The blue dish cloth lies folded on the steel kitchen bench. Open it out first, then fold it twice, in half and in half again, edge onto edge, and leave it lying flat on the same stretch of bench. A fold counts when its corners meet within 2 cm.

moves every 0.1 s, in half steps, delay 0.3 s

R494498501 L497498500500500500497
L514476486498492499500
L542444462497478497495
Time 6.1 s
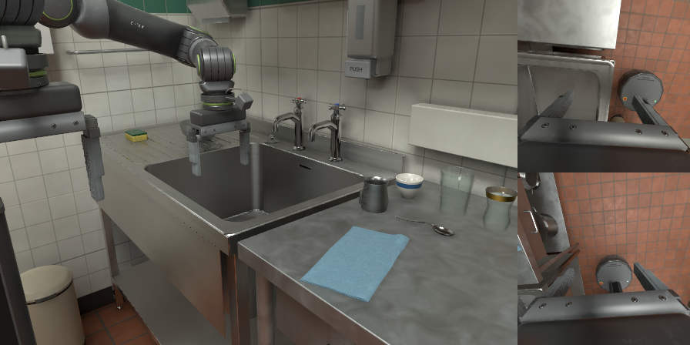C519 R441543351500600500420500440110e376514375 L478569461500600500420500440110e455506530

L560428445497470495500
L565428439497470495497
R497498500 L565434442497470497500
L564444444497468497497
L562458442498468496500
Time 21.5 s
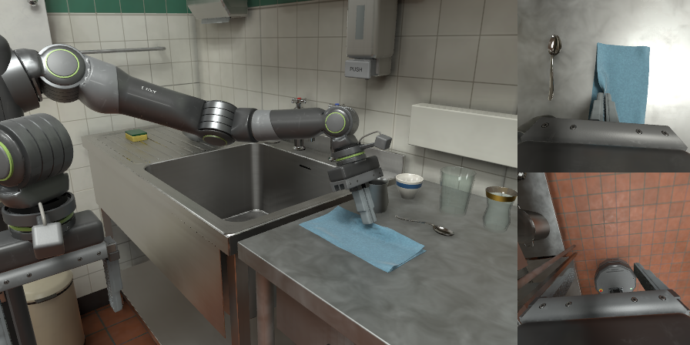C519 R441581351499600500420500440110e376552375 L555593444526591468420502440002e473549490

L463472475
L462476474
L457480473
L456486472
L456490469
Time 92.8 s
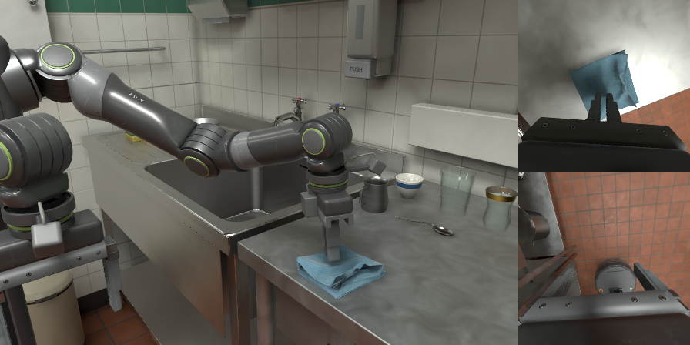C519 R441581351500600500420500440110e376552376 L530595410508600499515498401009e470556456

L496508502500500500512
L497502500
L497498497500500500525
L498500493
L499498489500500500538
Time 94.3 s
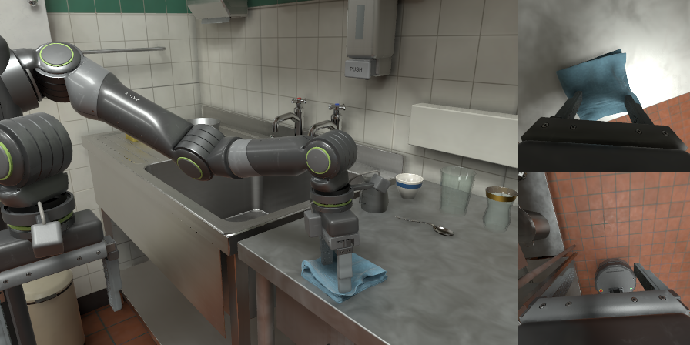C519 R441581351500600500420500440110e376552376 L531600403507600499517498401085e469555448

L496500492
L496498499
L496490502
L495480503500498500490
L498472509500494497500
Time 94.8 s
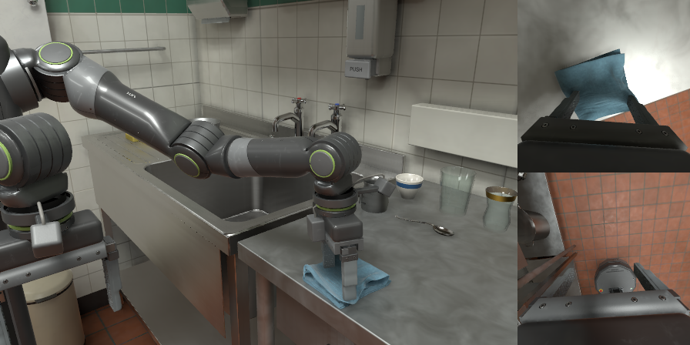C519 R441581351500600500420500440110e376552376 L532600399507600499517498401089e469552444

L499470517500486497490
L499472533501472498500
L502474545501460498460
L503476559503448497460
L505478563503444497460
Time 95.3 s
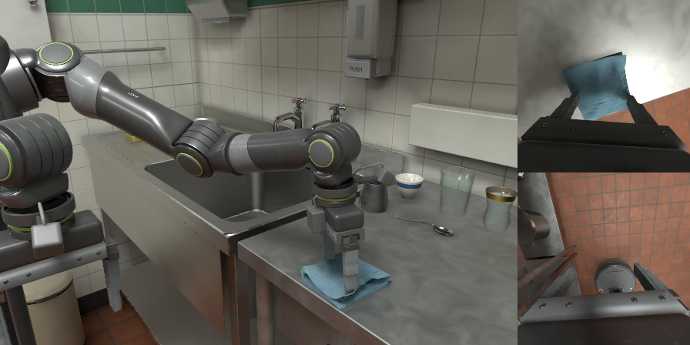C519 R441581351500600500420500440110e376552376 L532595401508600499522498402080e470552446

L502486542501464498500
hold
L494498501501498498460
L496498499501500498460
L496498502500502500468
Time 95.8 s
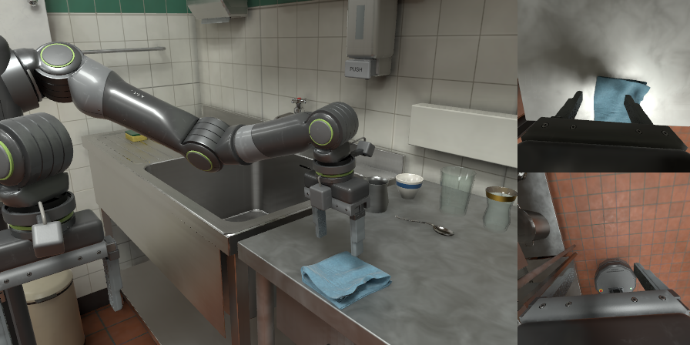C519 R441581351500600500420500440110e376552376 L534590414509599504559498419070e472553456

hold
hold
hold
L496496499
L495498493499500502521
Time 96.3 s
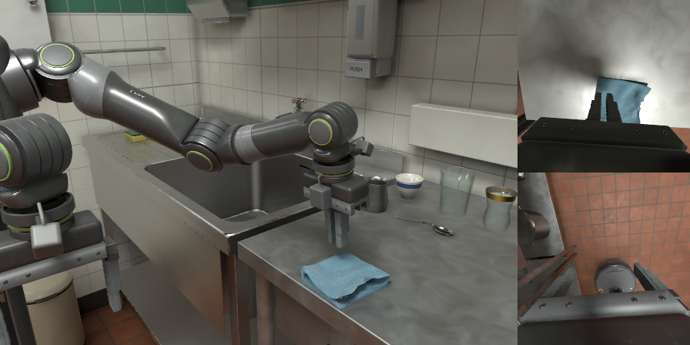C519 R441581351500600500420500440110e376552376 L534590414509599505559498420009e472553456

L493506474497510507500
L491514454493520512531
L491518451494518511500
L492518465497512507500
L494518485499508504500
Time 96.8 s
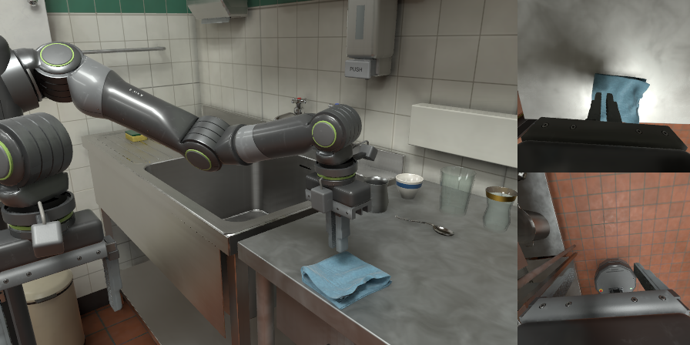C519 R441581351500600500420500440110e376552376 L533591410506600502555499417009e472552453

L494518498
L495516503
L495516503
L496512502
L496508502
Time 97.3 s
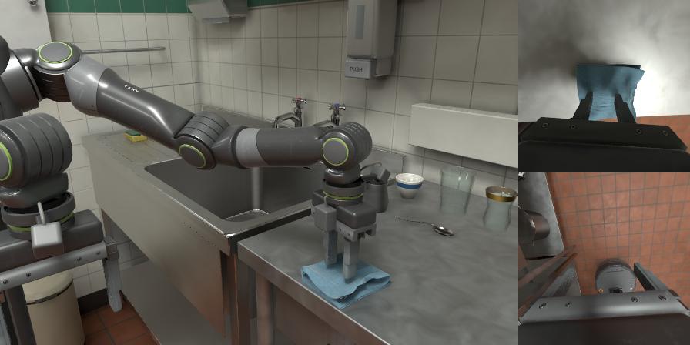C519 R441581351500600500420500440110e376552376 L533597404500600500548500412040e471548445

L494502501
L493500505
L493500512500498500500
L492500522
L493498531500498500500
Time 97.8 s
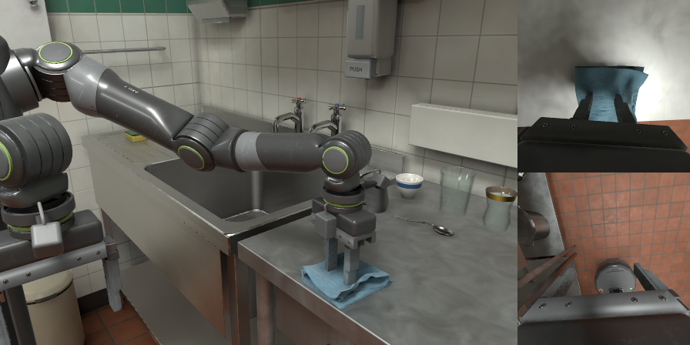C519 R441581351500600500420500440110e376552376 L533600404500600500548500412040e471548444

L494500539
L493500541500496500500
L494498542
L493500543500496500500
L493500543
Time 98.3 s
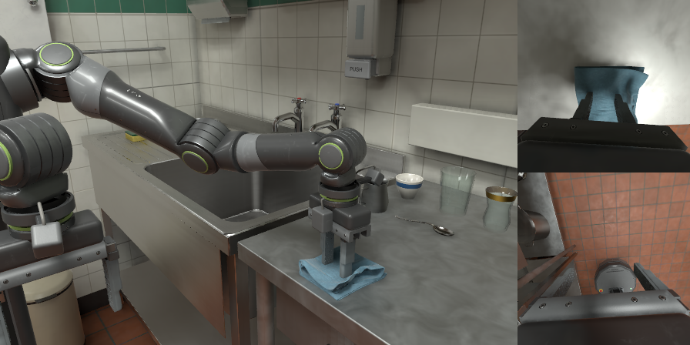C519 R441581351500600500420500440110e376552376 L532600411500600500549500413040e471552451

L494500542500498500500
L495500537
L495500532500496500500
L494498526
L495488516
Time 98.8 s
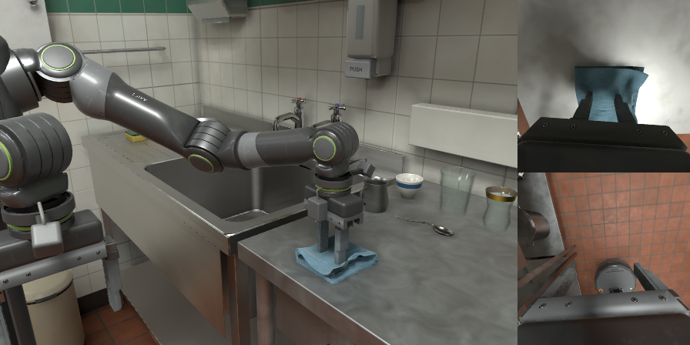C519 R441581351500600500420500440110e376552376 L532600421501600500551500414040e471556462

L495478506500500500490
L497466497501496498500
L498458493503494497469
L497452487503490493500
L496450486506486489500
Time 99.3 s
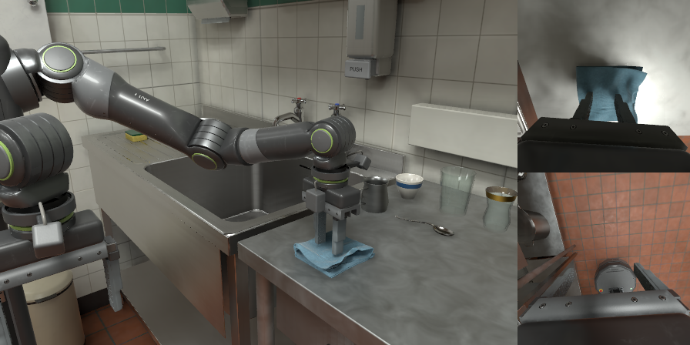C519 R441581351500600500420500440110e376552376 L531598426501600500553500415040e472556468

L496466489505490494500
hold
hold
hold
hold
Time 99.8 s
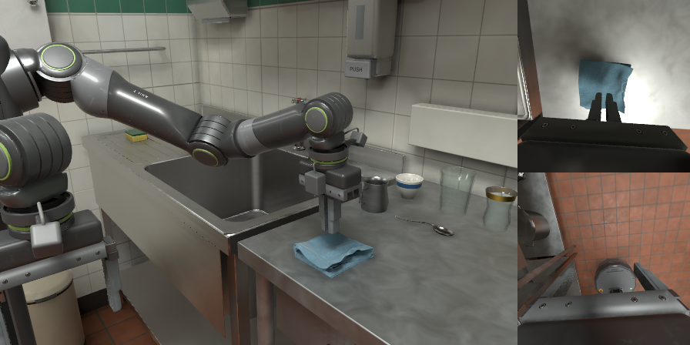C519 R441581351500600500420500440110e376552375 L532587422506600504560500420007e473553465

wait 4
L496498499
hold
hold
hold
L502498494499542502500
L510498488497584503500
L513498484497596503500
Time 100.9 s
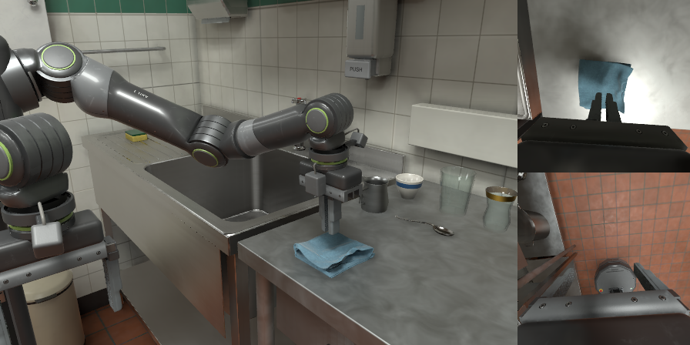C519 R441581351500600500420500440110e376552376 L532588422506600504560500420007e473553464

L510498485500590503500
L510498485500584503500
L509500486500578503500
L506500489502572501500
L505500491502564501500
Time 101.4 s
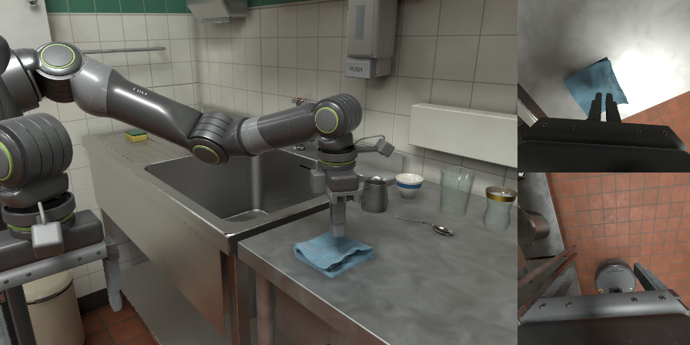C519 R441581351500600500420500440110e376552376 L535588419504600500499500400007e474550461

L505502494502556501500
L502502494502548501500
L501502493500540500500
L500502497500532500500
L498502499500522500500
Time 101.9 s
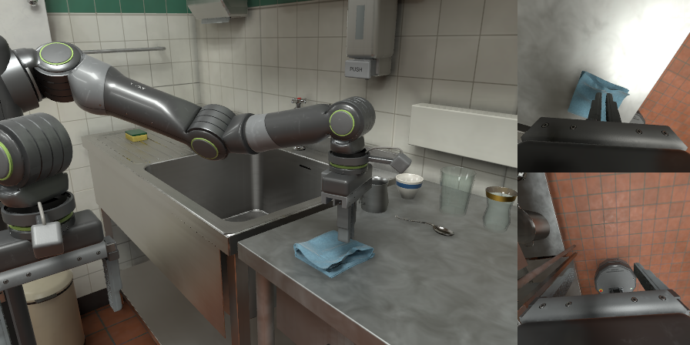C519 R441581351500600500420500440110e376552376 L538589416501600499439500421007e475546454

L497506500500512500500
L494514501
L494522501
L496528502501500498500
L495530503
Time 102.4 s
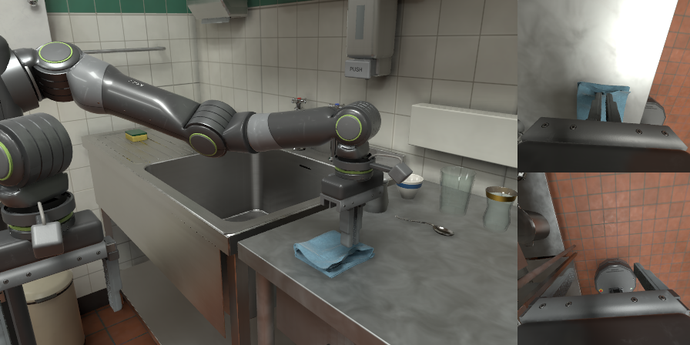C519 R441581351500600500420500440110e376552376 L539591415500600499420499440007e475543451

L493524502
L493516502
L493508502
L493504502500500500515
hold
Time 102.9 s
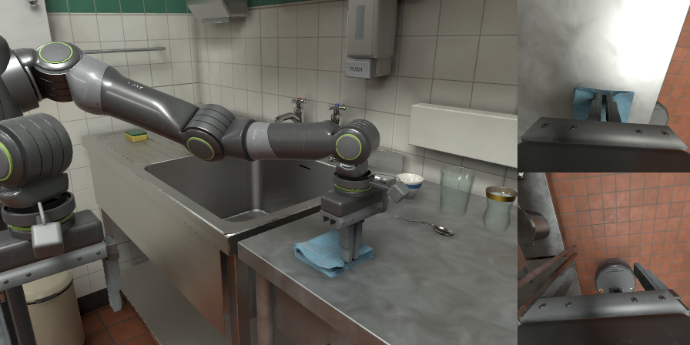C519 R441581351500600500420500440110e376552376 L539598415500600500420500440007e474545449

hold
hold
hold
hold
L493500502500500500516
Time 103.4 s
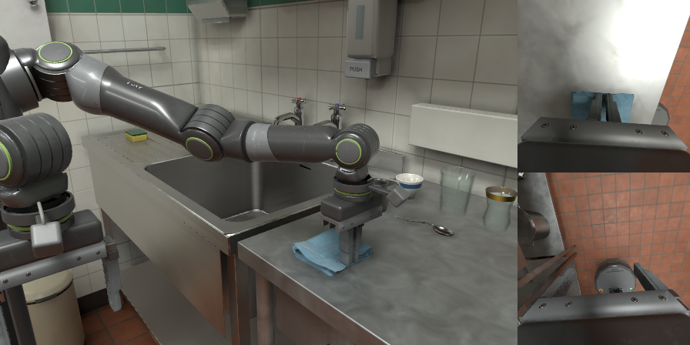C519 R441581351500600500420500440110e376552376 L539600415500600500420500440012e473545449

hold
hold
hold
L493500502500500500517
hold
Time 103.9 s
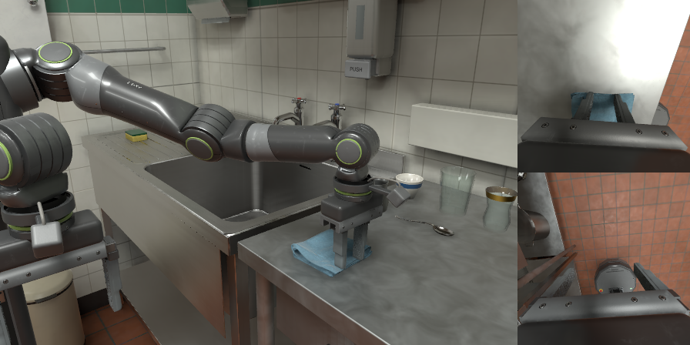C519 R441581351500600500420500440110e376552376 L539600414500600500420500441037e473545449

hold
hold
L493500502498498499516
hold
L493502502500500500500
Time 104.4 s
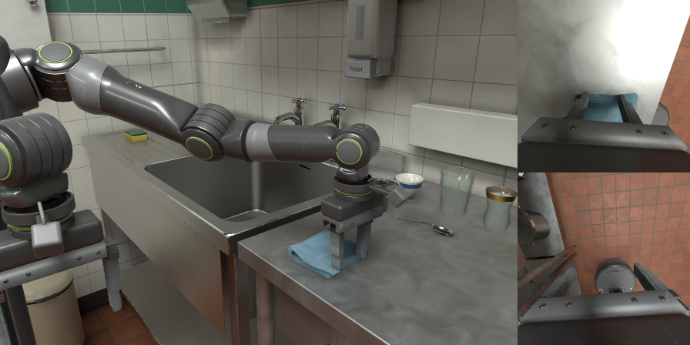C519 R441581351500600500420500440110e376552376 L539600414500600500419500441054e474545449

hold
L493500502500500500514
hold
hold
hold
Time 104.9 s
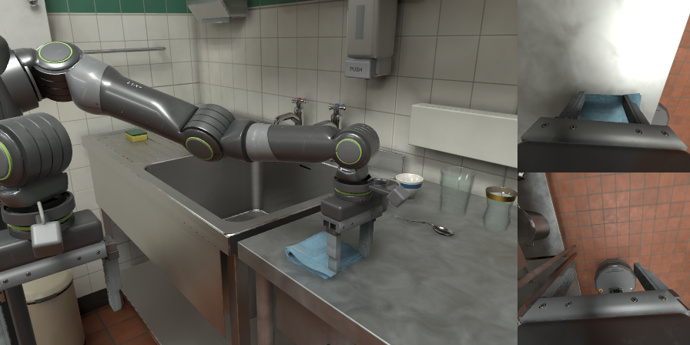C519 R441581351500600500420500440110e376552376 L539600414500600500420500440070e473545449

L493500502501500498512
hold
hold
hold
hold
